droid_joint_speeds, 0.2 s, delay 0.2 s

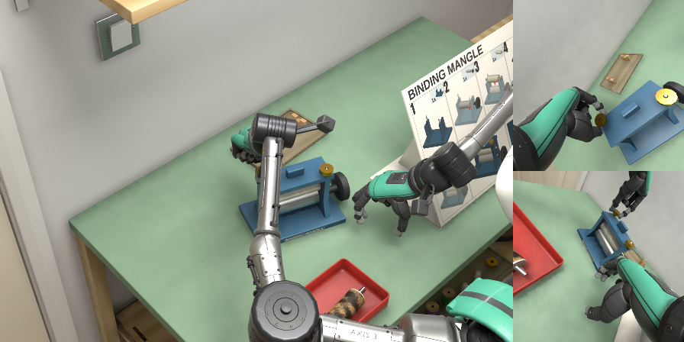R joints 129 32 -104 130 -113 71 -93, 434 17 883, 0 1 -100, 96 29 0, 59, tips 15 10 124, 24 84 126, 6 84 125, -10 40 66, -21 39 60. L joints 112 45 -81 91 81 -69 22, 639 139 957, 0 0 -100, -90 43 0, 6, tips 4 -32 125, 26 -61 126, 7 -44 70, -10 -40 63, -22 -40 57. Torso joints 140. Base. Camera -108 850 1967, 52 -49 -70, -68 -74 1

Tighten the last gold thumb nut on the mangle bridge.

[0.00, 0.00, 0.00, 0.01, 0.00, 0.00, 0.00, 0.38, 0.000, 0.000, 0.000, 0.000, 0.000, 0.000, 0.000, 0.000, 0.000, 0.000, 0.000, 0.000, 0.000, 0.000, 0.000, 0.00, 0.00, 0.00, 0.01, 0.00, 0.00, 0.00, 0.95, -0.030, 0.042, 0.005, 0.026, -0.039, 0.010, 0.000, 0.000, 0.000, 0.000, 0.000, 0.000, 0.000, 0.000, 0.000, 0.000, 0.000, 0.000, 0.00]
